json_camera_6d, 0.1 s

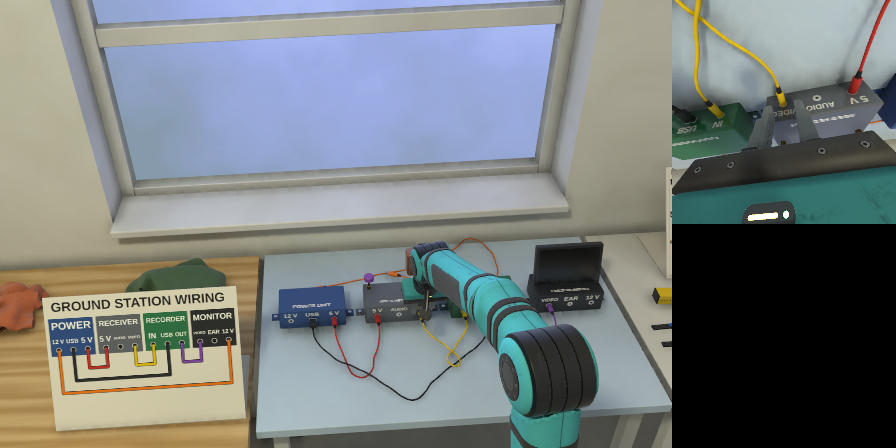R 213 209 1706, 0 56 83, -100 8 -6, 29. Camera 1253, -3 -80 -59
{"arm": {"position": [0.213, 0.209, 1.706], "rotation": [0.099, 0.825, -0.557, -0.995, 0.081, -0.056], "gripper": 0.029}}

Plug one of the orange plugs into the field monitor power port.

{"arm": {"position": [0.192, 0.157, 1.680], "rotation": [0.330, 0.797, -0.506, -0.940, 0.228, -0.254], "gripper": 0.026}}
